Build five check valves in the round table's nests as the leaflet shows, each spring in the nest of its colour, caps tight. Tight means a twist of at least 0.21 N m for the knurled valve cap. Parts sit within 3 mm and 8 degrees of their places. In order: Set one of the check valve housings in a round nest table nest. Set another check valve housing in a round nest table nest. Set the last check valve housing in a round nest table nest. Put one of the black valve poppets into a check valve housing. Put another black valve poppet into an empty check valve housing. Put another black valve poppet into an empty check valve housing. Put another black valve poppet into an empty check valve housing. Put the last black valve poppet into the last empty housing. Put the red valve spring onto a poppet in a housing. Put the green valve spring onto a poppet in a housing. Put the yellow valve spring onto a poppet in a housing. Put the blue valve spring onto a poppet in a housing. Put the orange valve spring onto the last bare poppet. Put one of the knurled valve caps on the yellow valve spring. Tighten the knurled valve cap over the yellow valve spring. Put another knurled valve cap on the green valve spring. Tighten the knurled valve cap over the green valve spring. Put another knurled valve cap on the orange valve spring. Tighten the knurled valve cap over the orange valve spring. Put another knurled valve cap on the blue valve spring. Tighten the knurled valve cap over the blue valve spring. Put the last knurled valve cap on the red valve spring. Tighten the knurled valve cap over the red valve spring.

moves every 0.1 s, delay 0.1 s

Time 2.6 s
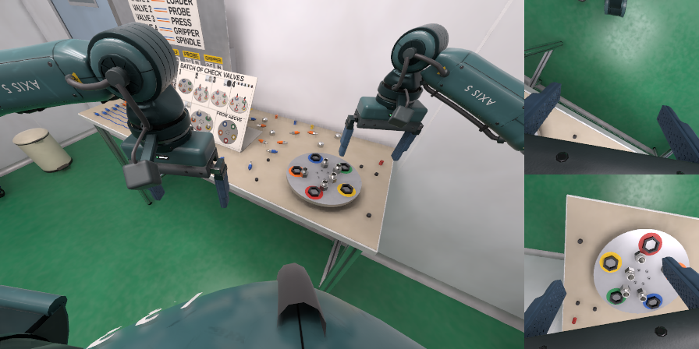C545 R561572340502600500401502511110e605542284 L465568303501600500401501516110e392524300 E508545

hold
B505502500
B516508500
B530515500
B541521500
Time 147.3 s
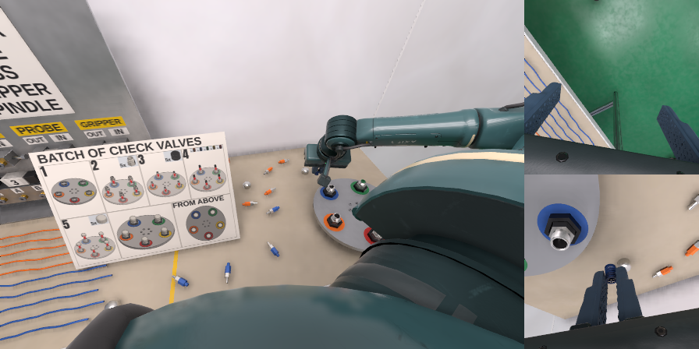C544 R542607363505591542400502506012e605538312 L381570211500600501447501415110e395541144 E466545

R522503477500504500500
R513506486500503500500
R506507494
R502506499
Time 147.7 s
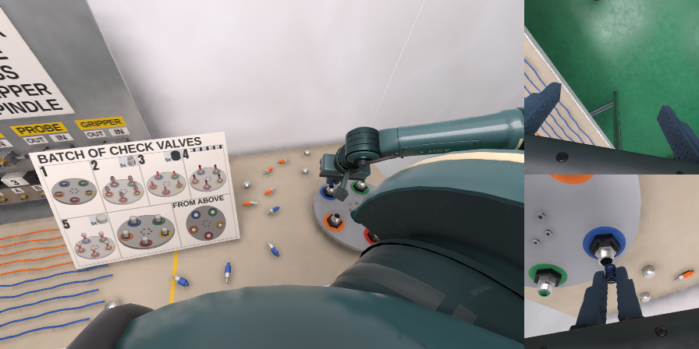C544 R551605352507591541401502512012e610526300 L381566210500600501447501415110e395538143 E466545

hold
R500501500
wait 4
R500501500
hold
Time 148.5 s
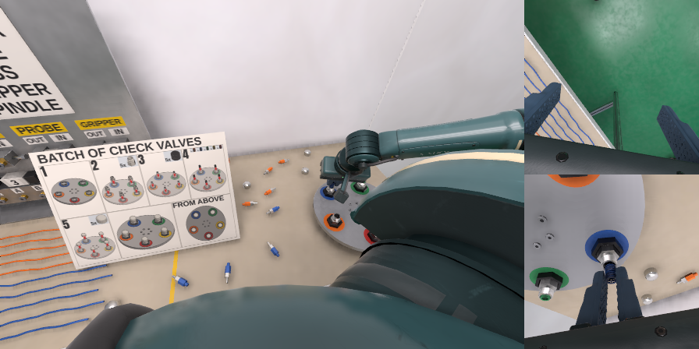C544 R550610354507591541401502512012e610530303 L381570211500600501447501415110e395541144 E466545

R501501500
R501502500
hold
R500502500
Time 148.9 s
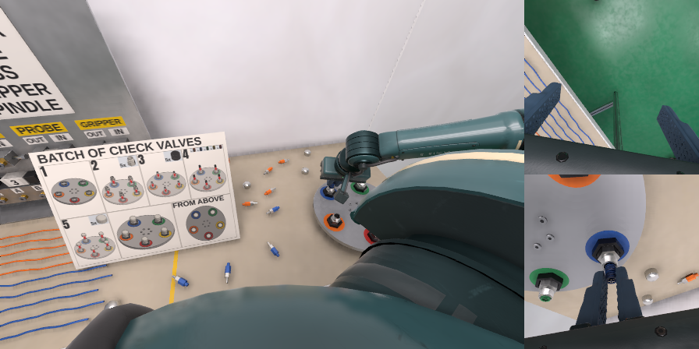C544 R551611354507591541401502512012e610530303 L381570211500600501447501415110e395541144 E466545

R500503500
R500503500
hold
R499502499
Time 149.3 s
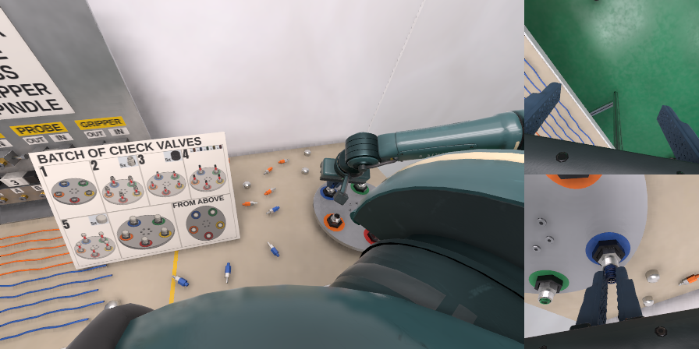C544 R551612354507591541401502512012e609530303 L381570211500600501447501415110e395541144 E466545

hold
hold
hold
R500500500500500500510
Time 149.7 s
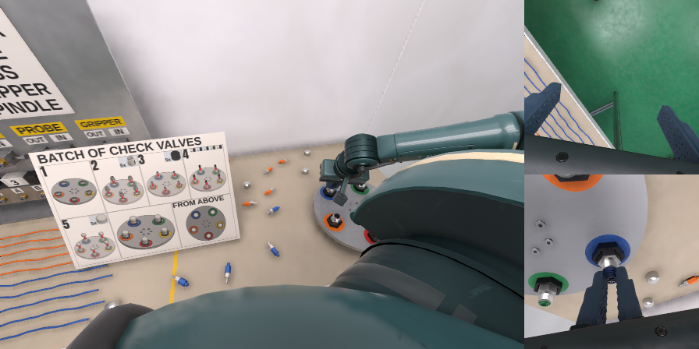C544 R551612354507591541401502512012e609531303 L381570211500600501447501415110e395541144 E466545

hold
hold
hold
hold
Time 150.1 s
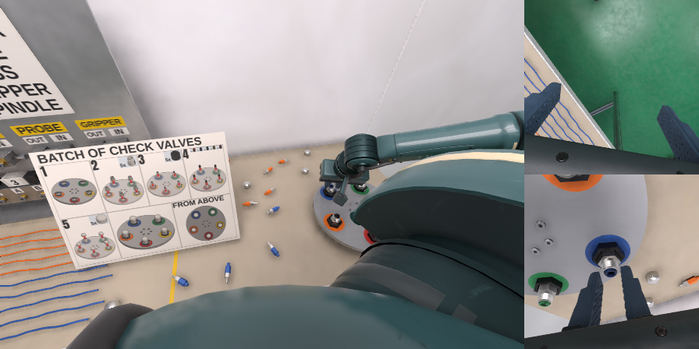C544 R551612354507591541401502512022e609531303 L381570211500600501447501415110e395541144 E466545

hold
R500496501
R500492501
R496490504500498500500
R490490510500497500500
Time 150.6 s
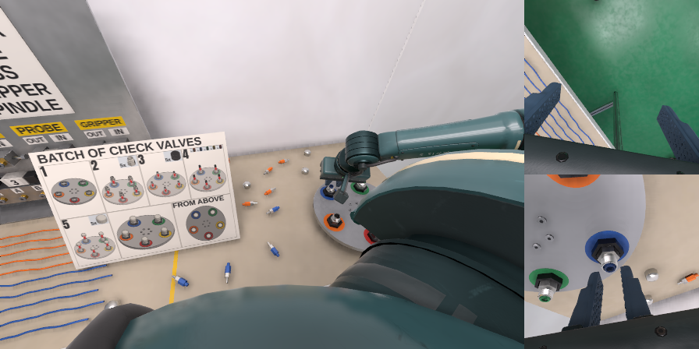C544 R550610354507591541401502511022e610530303 L381570211500600501447501415110e395541144 E466545

R480495519501494500500
R471500526502492500500
R468502529502491500500
R467501530502490500500
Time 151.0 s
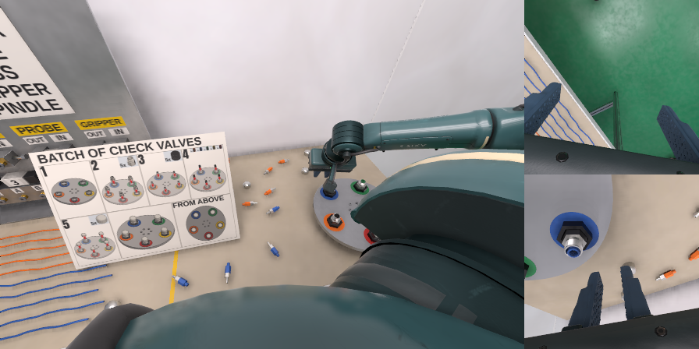C544 R543608361504590543400502503022e606535309 L381570211500600501447501415110e395541144 E466545

R468500529502491500500
R468501529502491500500
R467502529502490500500e478515522
R468502529502490500500
